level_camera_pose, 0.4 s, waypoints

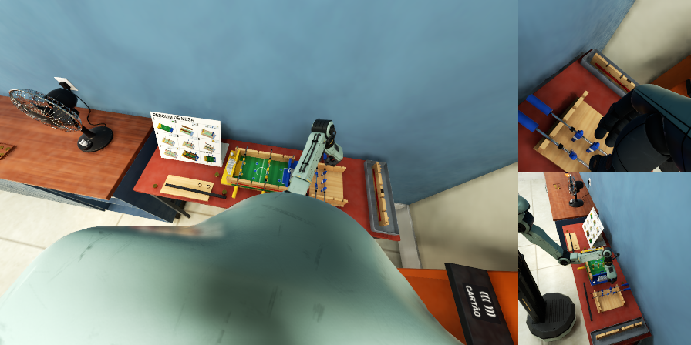R 343 776 485, -15 99 2, 98 15 -15, 23, tips 20 35 149, 31 77 150, 8 77 150, -13 48 79. Base. Head 20 62. Camera 985, 0 88 47, 100 0 0
R586694371485599502598515485023t500500500i500500500m500500500r500500500 B500500500 E500500

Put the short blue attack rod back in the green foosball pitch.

R600698373483599504597517482023i500501500r500500499 E499500
